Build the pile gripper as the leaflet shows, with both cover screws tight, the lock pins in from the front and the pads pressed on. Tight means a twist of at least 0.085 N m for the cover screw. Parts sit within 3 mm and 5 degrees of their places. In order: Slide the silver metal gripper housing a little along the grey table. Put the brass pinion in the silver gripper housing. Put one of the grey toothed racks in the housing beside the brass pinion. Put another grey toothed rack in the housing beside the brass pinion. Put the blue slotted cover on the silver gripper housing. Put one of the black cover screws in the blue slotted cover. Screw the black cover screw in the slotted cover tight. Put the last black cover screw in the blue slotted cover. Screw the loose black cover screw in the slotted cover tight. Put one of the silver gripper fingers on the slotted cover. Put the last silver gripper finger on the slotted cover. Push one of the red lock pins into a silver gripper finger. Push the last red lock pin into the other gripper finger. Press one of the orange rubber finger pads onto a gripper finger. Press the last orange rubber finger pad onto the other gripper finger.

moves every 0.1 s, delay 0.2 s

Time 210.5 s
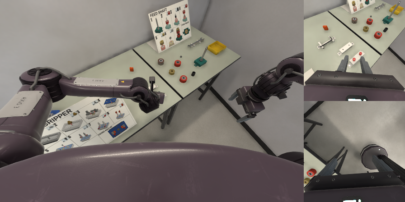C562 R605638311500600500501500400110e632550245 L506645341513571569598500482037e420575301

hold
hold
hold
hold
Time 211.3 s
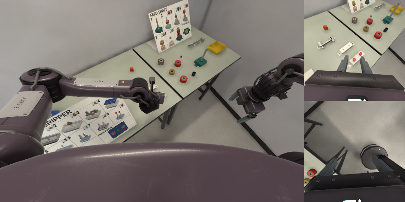C562 R606638310500600500501500400110e632550244 L506646341513571570598500482037e420575301

L500537497
L499529498
L500518497
L500508497
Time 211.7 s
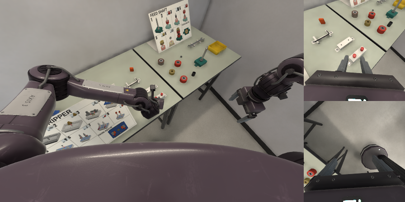C562 R605638310500600500501500400110e632550244 L506660340512571570598500482037e425574303

hold
hold
hold
L499502503
L500506506500500499500
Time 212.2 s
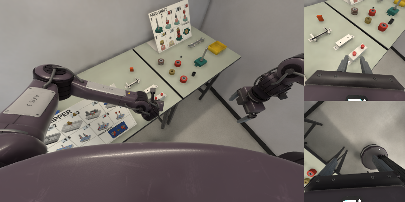C562 R605638310500600500501500400110e632550245 L506663340513571570598500482037e426575304

L501508506
L502508506
L501511508
L501514511
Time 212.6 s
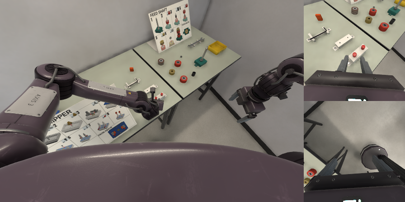C562 R606638310500600500501500400110e632550244 L507665342513571570598499482037e428574304

L502511510
L501506506
L500502503
hold
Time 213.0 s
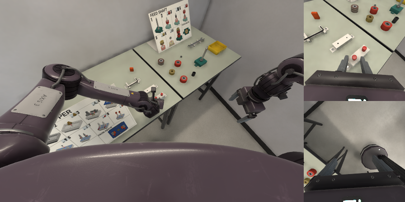C562 R605638310500600500501500400110e632550244 L508671347513571570598499482037e431575305

hold
L499499498500500500463
L499499499
hold
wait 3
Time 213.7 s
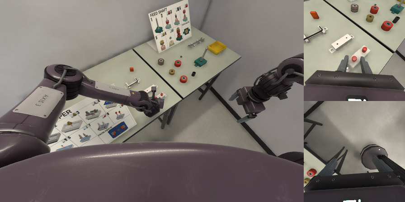C562 R605638310500600500501500400110e632550244 L508671348513571570598499482037e432576305

hold
hold
hold
hold
hold
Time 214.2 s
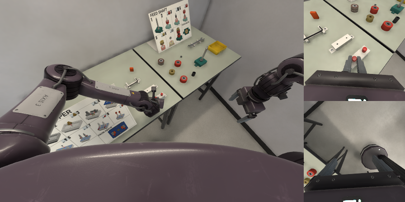C562 R605638310500600500501500400110e632550244 L508671348513571570598499482015e432576305

hold
L499494499
L499488500
L500481500
L499477500
L499479500
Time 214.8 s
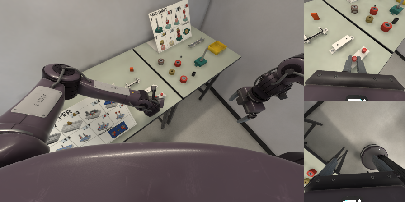C562 R605638310500600500501500400110e632550244 L508668348513571569598499482015e430574305

L498484499
L498491499
hold
hold
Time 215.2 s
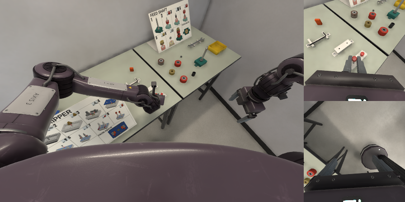C562 R605638310500600500501500400110e632550244 L508660348513571570598499482015e427573304

L492499505496497498500
L484499511492493495500
L470499521486487492500
L457499529481481490500e479502492
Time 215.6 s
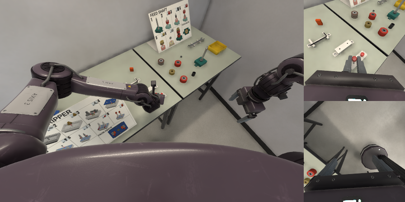C562 R605638310500600500501500400110e632550244 L506660350512573567599497486015e423574303

L448498532478477489500e482497494
L444496529478475490500
L440494523479473492500
L439492517481472493500
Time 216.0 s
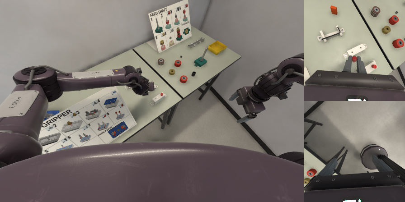C562 R606637310500600500502500400110e632550244 L487659362508588547597482518015e415573300

L439490510483472494500
L438489503484472495500
L438490495485472497500
L436492490487471498500e488488496
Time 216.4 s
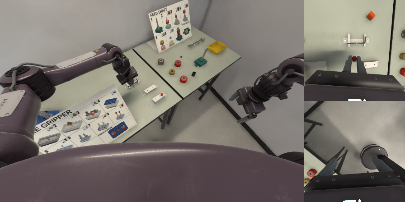C562 R606638310500600500501500400110e632551244 L461656369503597522577483561015e410571298

L437492485490471499500e483487493
L440490481492471499500e479493488
L441491475494471499500
L442492472496471500500
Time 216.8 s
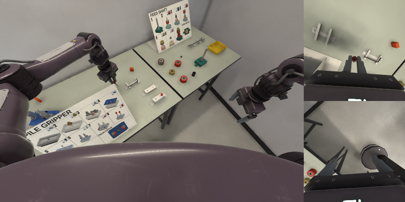C562 R606638310500600500501500400110e633551244 L433652364501600505542495590015e402567294

L444492470498471500500
L446492468500471500500
L448493465502471499500
L448494463505471499500
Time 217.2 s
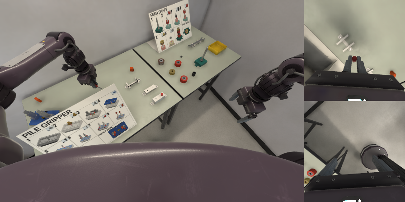C562 R606637310500600500501500400110e633551244 L409648352500600501499499600015e387565280

L450495461507471498500
L452496460509471497500
L454498460511472496500
L456500460513472495500
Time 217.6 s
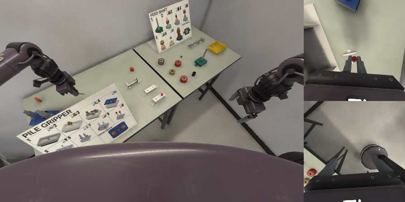C562 R606637310500600500501500400110e633551244 L387646336501600510455492589015e374560255

L456501458514472493500
L456502456516472492500
L456505455518472490500e507467450
L459508456519473489500e510476457
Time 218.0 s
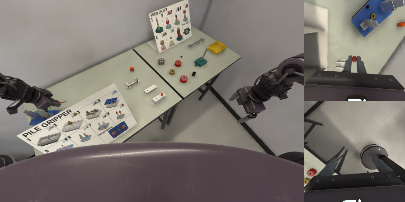C562 R606637311500600500501500400110e633550245 L367647318500596529421482559015e371544228

L464518460520475488500
L470528465520477487500
L482531478518480488500
L494531491515485490500
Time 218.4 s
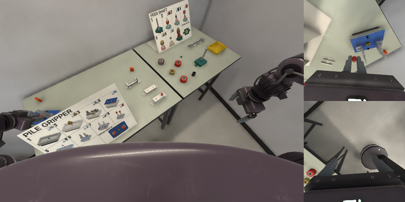C562 R606637311500600500501500400110e633550246 L350653301499584555403487518015e374539216

L501524501510490493500
L504514504506494496500
hold
hold
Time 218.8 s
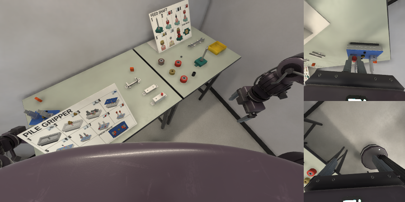C562 R606637311500600500501500400110e633550246 L347664297497572569400500497015e372547222

hold
L501500499
hold
L500503501
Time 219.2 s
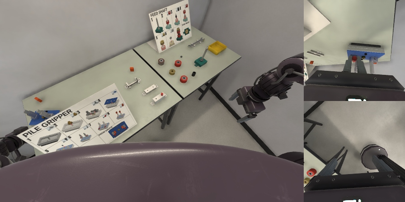C562 R606637311500600500501500400110e633550245 L348665297497571570400500495015e372547223

L500505501
L501507501e499505514
L501508501500501500500
L502508500
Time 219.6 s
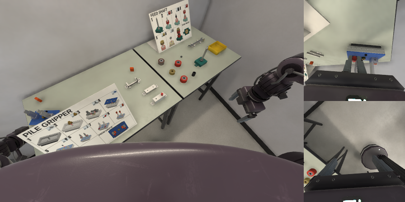C562 R606637311500600500501500400110e633550245 L348666298497571570400500495015e371548226

L501506500
L501504499
L501502499
hold
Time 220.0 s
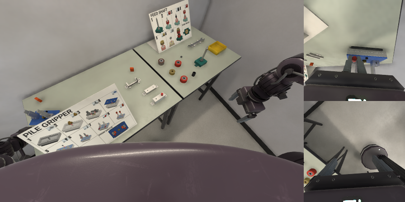C562 R606638311500600500501500400110e633550245 L348670298498571570400500496015e371551229

hold
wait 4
L501499500
hold
hold
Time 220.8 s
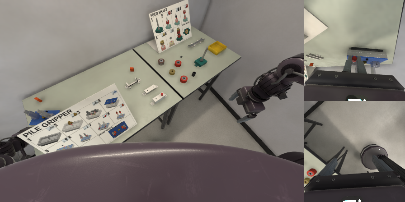C562 R606638311500600500501500400110e633550245 L348671299498571570400500496015e371551230

hold
L501499501
L501500503501499500500
L501500503
L500500502
L500500503
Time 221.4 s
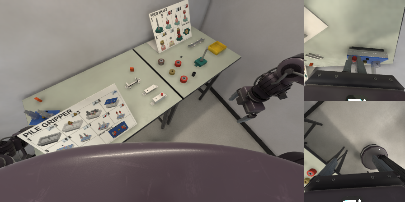C562 R606638311500600500501500400110e633550245 L349671300497571571400500496015e371551231

L500500503
L500500504
L500500505
hold
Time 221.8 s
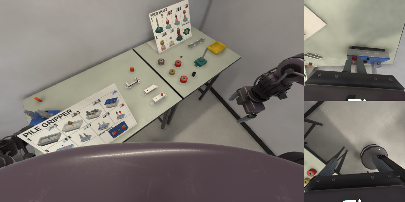C562 R606638311500600500501500400110e633550245 L348671301497571571400500495015e371552232

L501499501
hold
hold
L501499502
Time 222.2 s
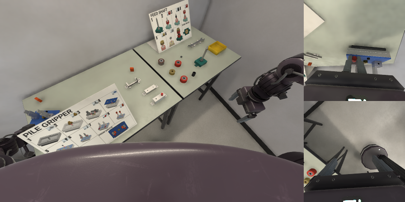C562 R606638311500600500501500400110e633550245 L348671303497571571400500495015e371552232

L501499506
L501499508
L501500508
L500499508
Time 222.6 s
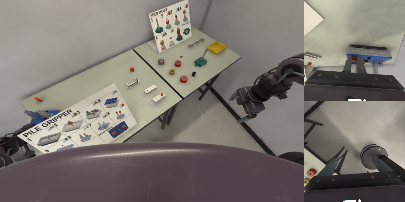C562 R606638311500600500501500400110e633550245 L348671305497571571400500495015e371553233

L500499507
L500500506
L500500504
hold
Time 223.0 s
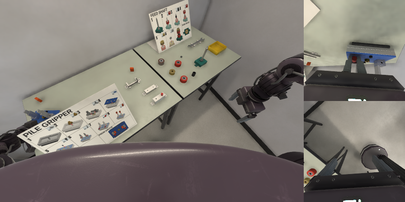C562 R606638311500600500501500400110e633550245 L348671308497571571400500496015e371553234

hold
hold
L501500500
L501500498500500500518
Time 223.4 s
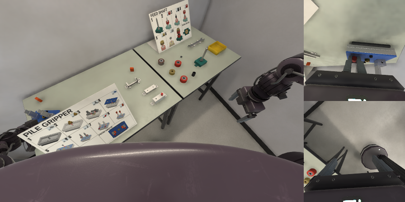C562 R606638311500600500501500400110e633550246 L348671309497571570400500496015e371554234

L501500497
hold
hold
hold
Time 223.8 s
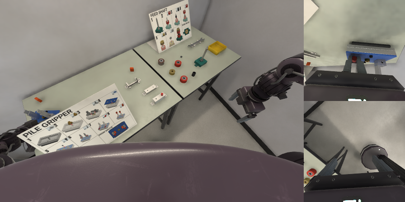C562 R606638311500600500501500400110e633550245 L348671308497571571400500496020e371553233

hold
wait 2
L501496497
L501493494
L501489490
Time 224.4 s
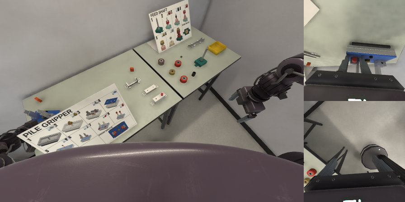C562 R606638311500600500501500400110e633550245 L349671307497571570400500496033e371553233

L500486488500501500504
L493479487498505504500
L487472487496509508500
L489460494494514512500e506472477
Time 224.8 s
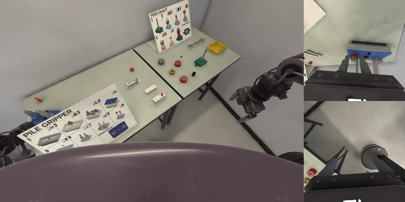C562 R606638311500600500501500400110e633550245 L347665303497572569400498499033e371548226

L496452505492518514500e508470479
L512455521492520515500
L527463534492521515500
L536473541492522514500
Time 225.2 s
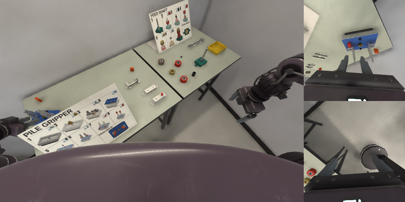C562 R606637311500600500501500400110e633550246 L346646306499578562405479524037e375536217

L539480543493521513500
L541486541494521513500
L544489538494522513500
L546492536495522512500
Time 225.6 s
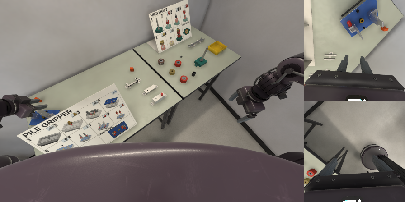C562 R606638311500600500501500400110e633550245 L362637324500585553425465556037e373538223

L547493536496522512500
L549495536496522511500
L550496536496522511500
L551499533498522511500
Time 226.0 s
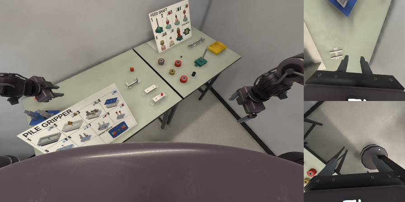C562 R606637311500600500501500400110e633550245 L383634340502588547455459579037e371550237

L552502531499523511500
L552504529499523511500e515525547
L553504528500523510500
L554505526501522510500
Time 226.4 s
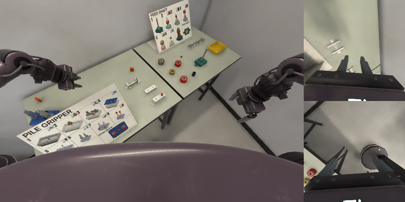C562 R606637311500600500501500400110e633550245 L406635355503590543492457590037e375563256

L555507524501522510500
L557508523502523510500
L559509520503523510500
L561510517504523510500
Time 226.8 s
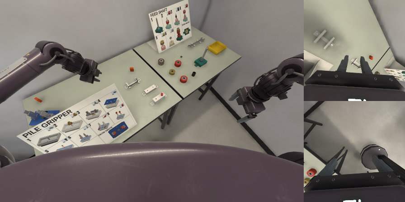C562 R606638310500600500501500400110e633550244 L430638366504590543530458585037e385571274

L561510515505522510500
L560511510506522511500e531506528
L559511504507522511500
L559512497507522511500
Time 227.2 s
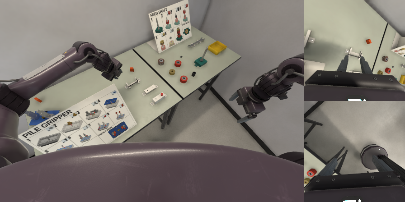C562 R606638310500600500501500400110e633550244 L456644373505588547564460566037e398575288

L559513492508522511500
L557513487508522511500
L554514481509521512500
L552515476510520512500
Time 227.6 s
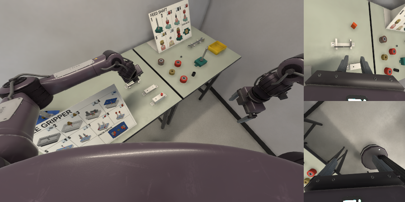C562 R606638310500600500501500400110e632551244 L483650371507583555588468536037e411578296

L550516472509520512500
L546517469509520512500e530499512
L540517467510518512500
L531514469509515511500
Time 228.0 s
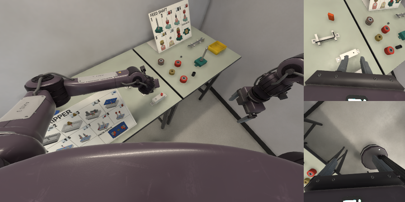C562 R606638310500600500501500400110e632550244 L507658358511576564599486500037e423580300

L522510473507512509500
L513506481504508506500
L507504488502505503500
L503502494
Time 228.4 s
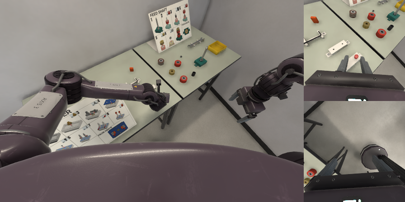C562 R605638310500600500501500400110e632550245 L516662349512571569599499485037e432580303

hold
L499499499
hold
L499499499501500500500
hold
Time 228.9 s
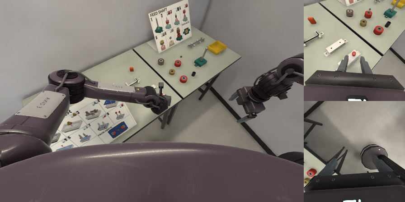C562 R605638310500600500501500400110e632550244 L517663347513571569598500482037e433580303

L500501500500500500500
L500503504
L500505506
L500507507
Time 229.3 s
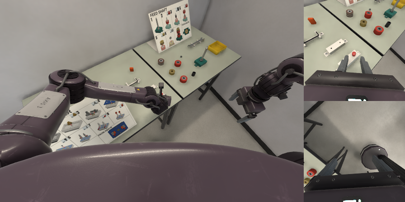C562 R605638310500600500501500400110e632550244 L517663348513571570598500482037e434580303

L500509508
L500513511
L501513512
L501509509
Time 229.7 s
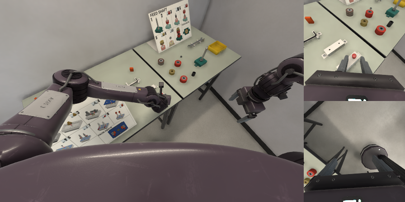C562 R605638310500600500501500400110e632550244 L517668353512571570598500483037e437580304

L499504505
L499501501
hold
hold
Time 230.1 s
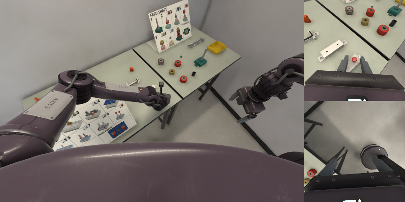C562 R605638310500600500501500400110e632550244 L518671356513571570598500482037e439581304

L500499499500500500463
hold
hold
hold
hold
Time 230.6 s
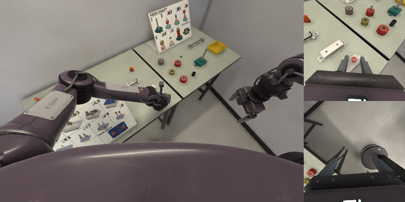C562 R605638310500600500501500400110e632550244 L518671356513571570598500482033e439581304

hold
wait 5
L498499499
hold
L498499499
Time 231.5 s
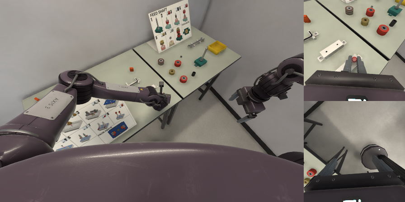C562 R605638310500600500501500400110e632550244 L518671356513571570598500482015e439581304

hold
hold
L499494498
L499488498
L498481498
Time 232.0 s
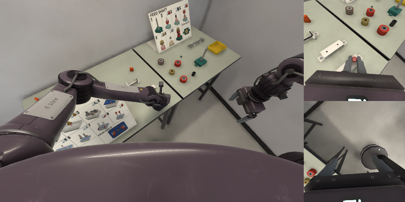C562 R605638310500600500501500400110e632550244 L518671356513571570598500482015e438580304

L498476498
L499478498
L500483498
L500491499
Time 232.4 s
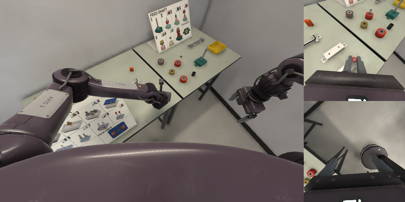C562 R605638310500600500501500400110e632550244 L518662355513571570598500482015e435578304

L499497500
hold
hold
L494496505499498498500
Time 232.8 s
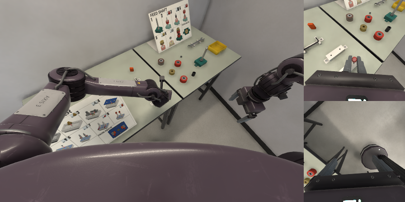C562 R605638310500600500501500400110e632550244 L518659355512571570598500482015e435578304

L487493513498495495500
L477488524495490492500
L467483534493486489500
L459482537492484488500
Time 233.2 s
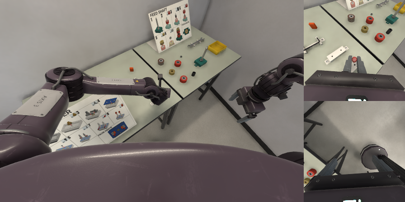C562 R605638310500600500501500400110e632550244 L514658360512572568599495488015e430577304

L455482535492482487500
L451481530493481487500
L448481525493481488500
L445482520493481488500
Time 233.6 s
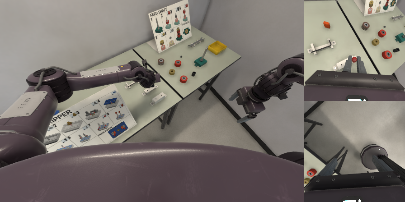C562 R605638310500600500501500400110e632550244 L496650375510578562596476515015e419576300

L443483515494481488500e476492491
L441484508494481488500
L441484502494481489500
L441485495495481489500
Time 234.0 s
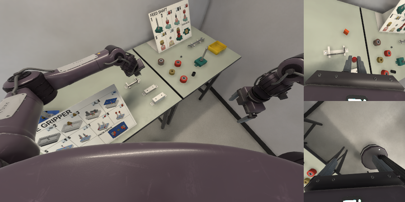C562 R606638310500600500501500400110e632550244 L472642384507582557581462544015e407574295

L441485491495480489500
L441488485495480489500
L441491480496480489500
L442492477497480490500
